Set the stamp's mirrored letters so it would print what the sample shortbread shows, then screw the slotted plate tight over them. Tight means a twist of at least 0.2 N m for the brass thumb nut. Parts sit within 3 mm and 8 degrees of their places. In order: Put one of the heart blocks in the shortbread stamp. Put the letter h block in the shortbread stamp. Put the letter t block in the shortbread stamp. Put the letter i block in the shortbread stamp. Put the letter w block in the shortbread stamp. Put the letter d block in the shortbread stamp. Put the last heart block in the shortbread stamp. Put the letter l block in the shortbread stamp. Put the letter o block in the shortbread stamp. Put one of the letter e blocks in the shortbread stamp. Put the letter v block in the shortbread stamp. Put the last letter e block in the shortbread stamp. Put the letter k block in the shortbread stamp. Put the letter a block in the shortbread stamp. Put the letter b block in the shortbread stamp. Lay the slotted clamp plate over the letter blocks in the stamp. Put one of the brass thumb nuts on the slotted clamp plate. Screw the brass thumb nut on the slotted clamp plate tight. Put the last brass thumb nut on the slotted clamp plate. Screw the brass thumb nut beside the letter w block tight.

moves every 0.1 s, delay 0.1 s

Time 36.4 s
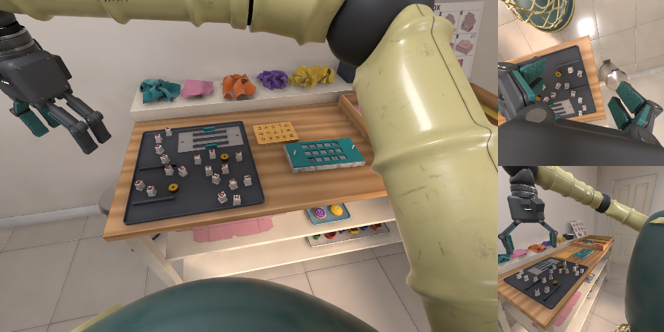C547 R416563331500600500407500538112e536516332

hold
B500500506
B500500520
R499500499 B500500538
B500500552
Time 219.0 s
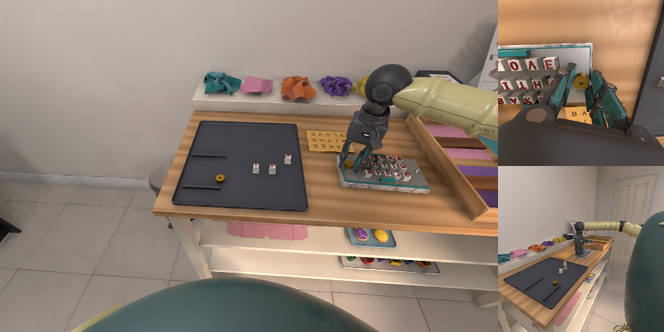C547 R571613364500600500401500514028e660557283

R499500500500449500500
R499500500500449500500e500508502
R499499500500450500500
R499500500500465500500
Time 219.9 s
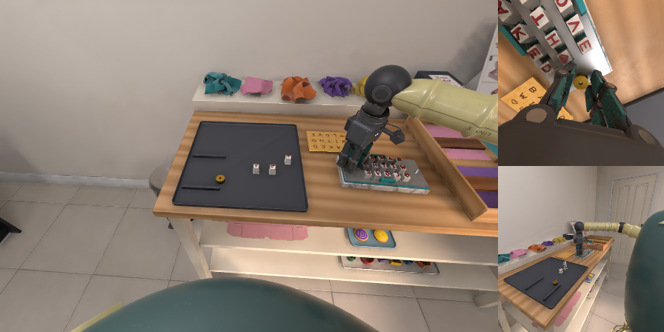C547 R571613364500600500420500440028e660561283

hold
hold
R500500499500501500500
R500500499500518500492
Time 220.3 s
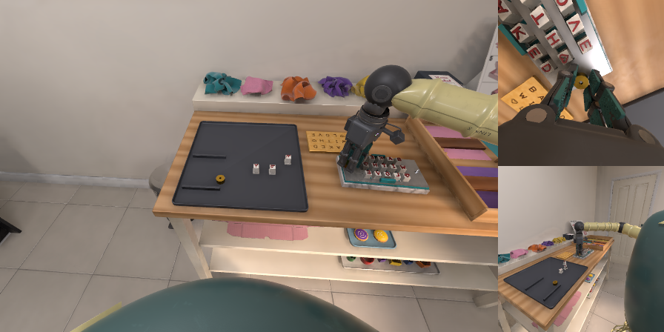C547 R571613364500600500420499440022e660561283

R500500499500538499500e500496499
R500500500500549499500
R500500500500552500500e500495499
R500500500500553500504
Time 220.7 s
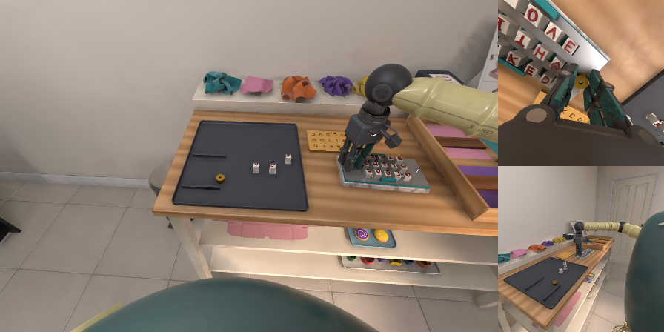C547 R571612364500600500400500492022e660558283

R500499500500553500500e500497500
R500500500500552500500
R500500500500552500500
R500500500500552500500
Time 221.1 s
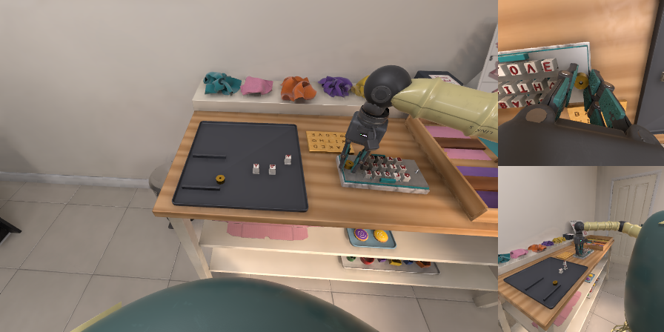C547 R571613364500600500424500565022e660556283

R500500500500552500500e500496499
R500500500500552500500
R500500500500551500500
R500500500500552500500e500496499
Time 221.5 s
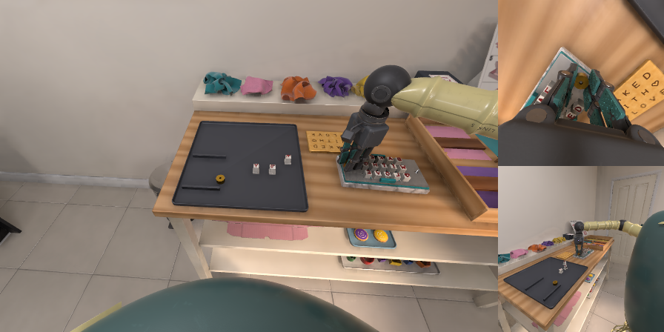C547 R571613364500600500492500600022e660553283

R500500499500552500500
R500500499500552500500
R500500499500552500500
R500500499500552500500e500494498
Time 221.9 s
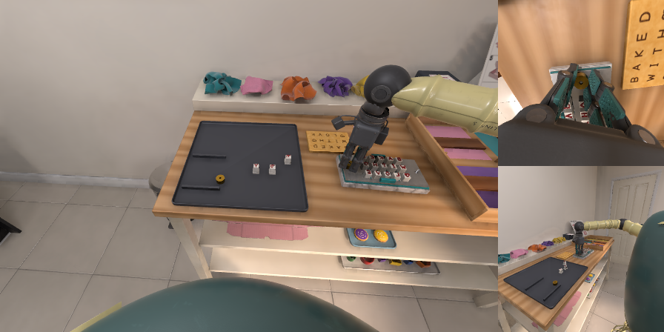C547 R571613364500600500565500576022e659550282

R500500499500552500500
R500500499500551500500e499494499
R500500499500551500500
R500500499500552500500e499493499
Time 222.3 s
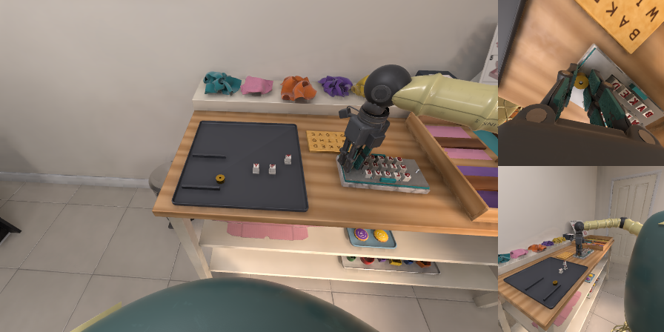C547 R571613364500600500600500508022e659547282

R500500499500552500500
R500499499500552500500e499493499
R500499499500552500500
R500499499500551500500
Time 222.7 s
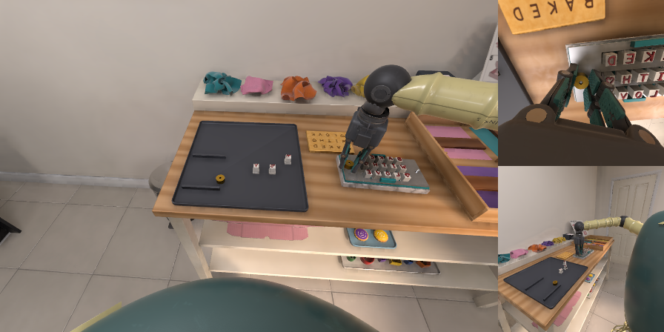C547 R571613364500600500576500435022e658544281

R500499499500551500500e498492499
R500499499500552500500
R500499499500552500500
R500500499500552500500e498491499
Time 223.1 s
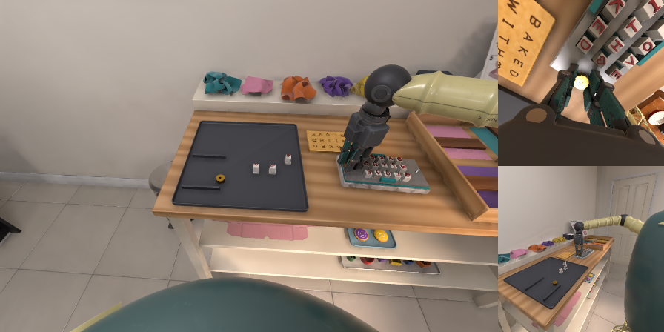C547 R571613364500600500499500400022e657540281

R500500499500542500515
R500499499500521500506
hold
hold
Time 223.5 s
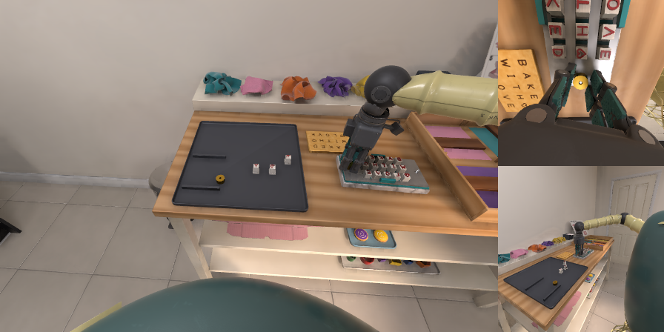C547 R571613364500600500461500408032e657538281

R500500501
hold
R500500500500490500500
R499500500500470500500e502506500
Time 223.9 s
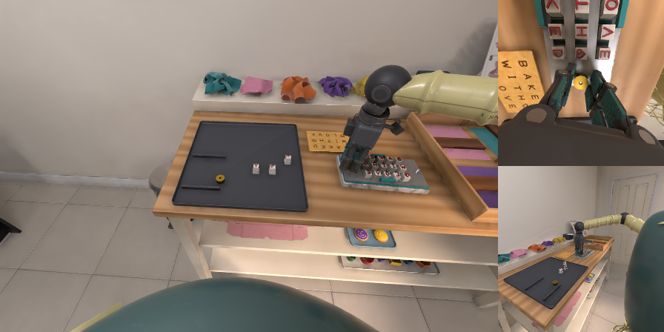C547 R571613364500600500463500407028e657538281

R499500500500454500500
R500500500500449500500e503512501
R500500500500448500500
R500500500500448500500
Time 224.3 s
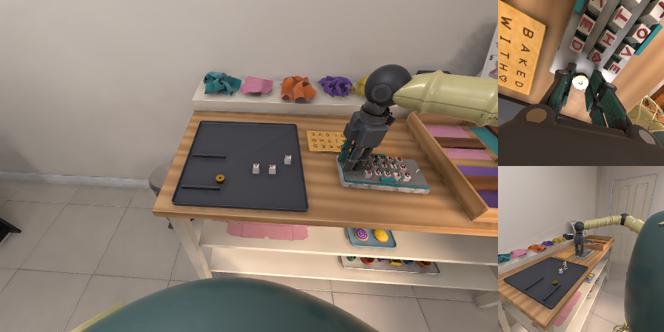C547 R572613364500600500529500404028e658542281

R499500500500448500500e502509501
R499500500500448500500
R499500500500449500500e502509501
R499500500500448500500
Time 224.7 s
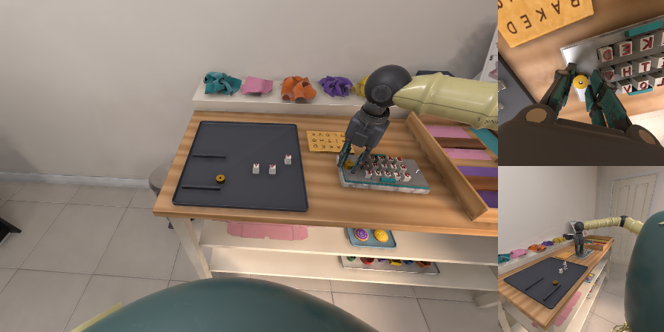C547 R571613364500600500588500453028e658546282

R500500500500448500500
R500499500501448500500e502509500
R499500500501448500500
R500501500500448500500
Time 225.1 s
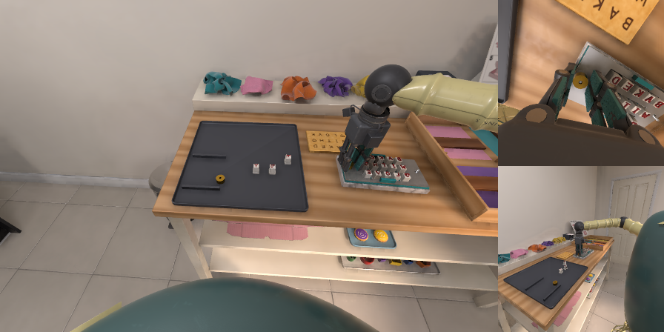C547 R571613364500600500596500529028e659550282

R500500500500449500500e501509501
R499499500500449500500
R500500500500448500500
R500500500500448500500e500506501
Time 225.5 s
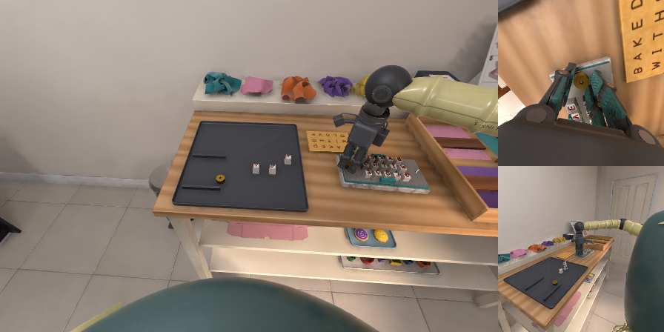C547 R571613364500600500538500592028e659552282

R499500500500448500500
R500500500500448500500e501508501
R500499500500448499500
R499500500500449500500
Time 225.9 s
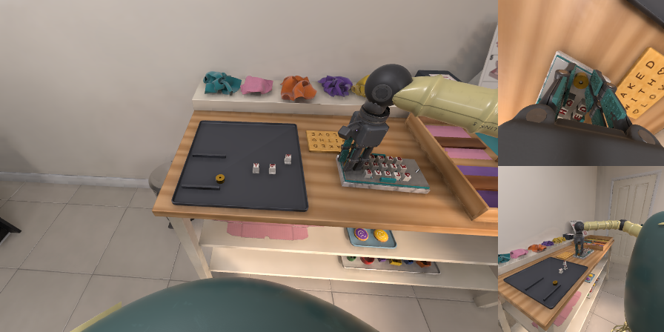C547 R571613364500600500462500592028e660555283

R499500500500448500500e501506500
R500500500500448500500
R500500500500458500500e501506500
R500499500500479500500
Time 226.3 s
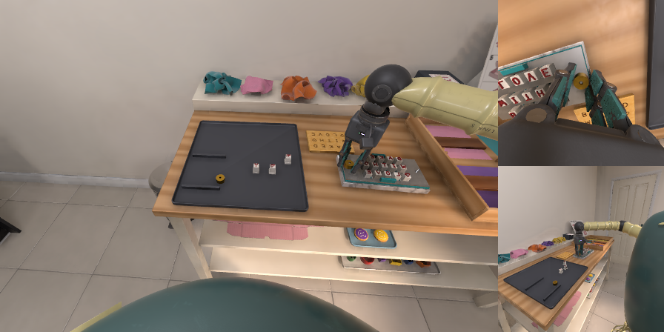C547 R571613364500600500413500549028e660557283

hold
hold
R499501500500500500500
hold
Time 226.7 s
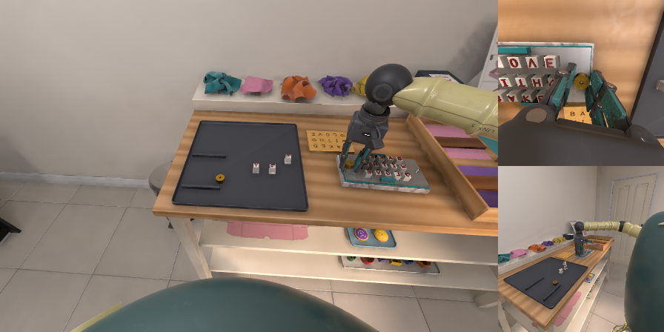C547 R571613364500600500408500539028e660557283

hold
R500499500500500500482
hold
hold
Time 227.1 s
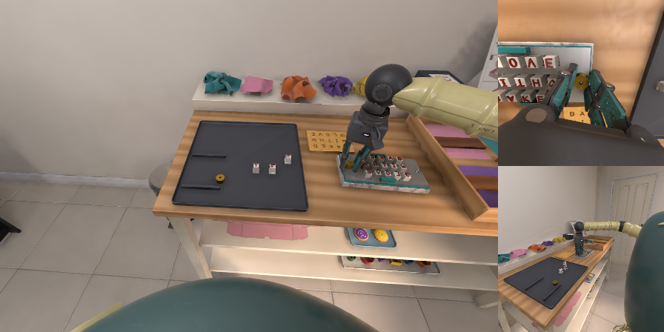C547 R571613364499600500408500539022e660557283

hold
R500500500500510499500
R500500500500529499500
R500500500500544500500e500496499
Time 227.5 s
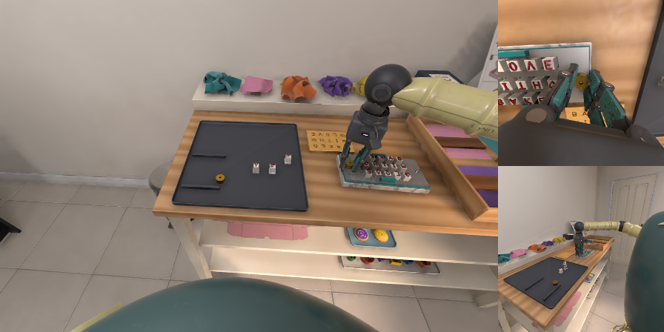C547 R571613364500600500417500556022e660556283

R500500500500549500500
R500500500500549500500e500498500
R500500500500549500500
R500500500500550500500
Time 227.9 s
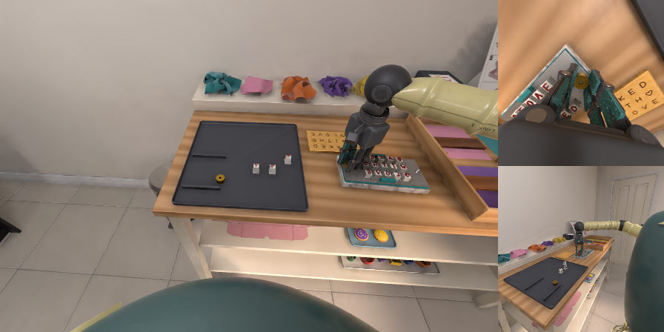C547 R571613364500600500477500597022e660555283

R500500500500549500500e499493499
R500500500500550500500
R500500500500550500500e499496500
R500500500500549500500
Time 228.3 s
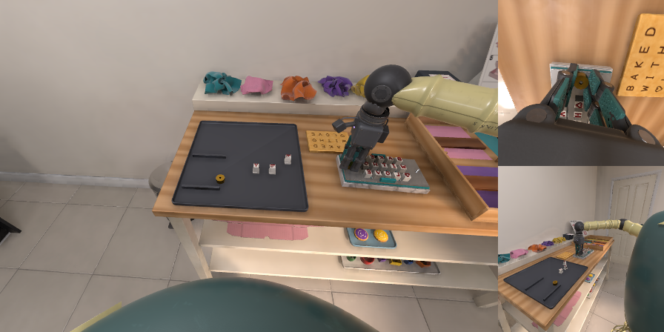C547 R571613364500600500549500587022e660552282

R500500500500549500500
R500500500500550500500e499493499
R500500500500549500500
R500500500500544500500
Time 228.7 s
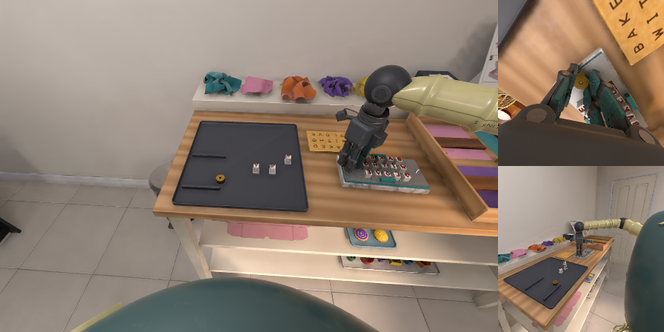C547 R571613364500600500595500531022e659549282

R500500500500534500500e499496500
R500500500500526500500
R500500500500524500500
R500500500500523500500
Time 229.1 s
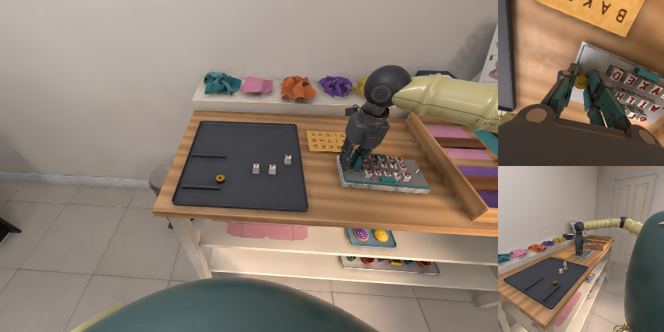C547 R571613364500600500599500487022e659547282

R500500500500523500500e500500500
R500500500500521500500
R500500500500515500500
R500500500500499500500
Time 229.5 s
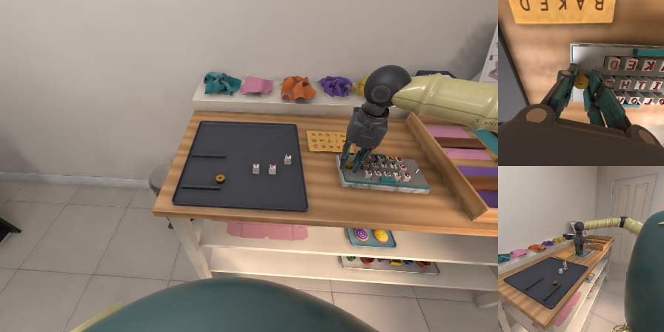C547 R571613364500600500592500460022e659546282

R500500500500494500500
hold
hold
hold
R500500500500499500515
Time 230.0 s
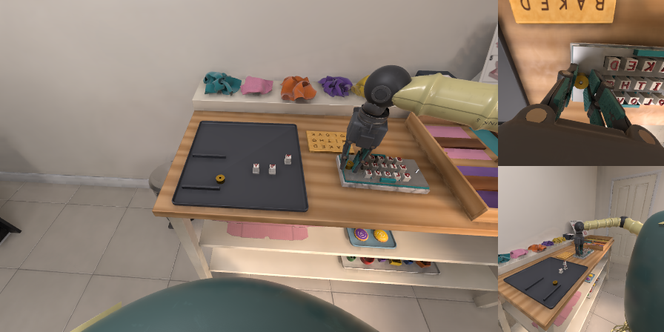C547 R571613364500600500593500464022e659546282

R500500500500500500509
hold
R499499500
hold
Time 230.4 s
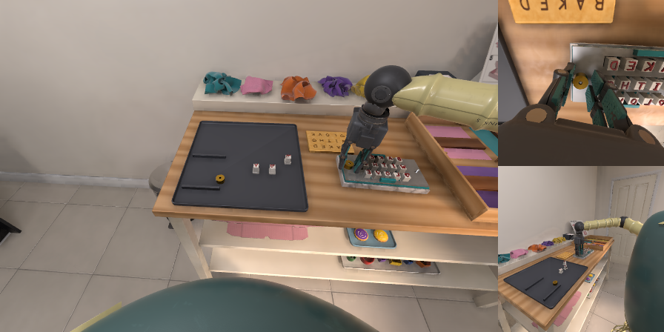C547 R571613364500600500593500464031e659546282

R499494500
R499488500
R497482500
R493478499500499500503
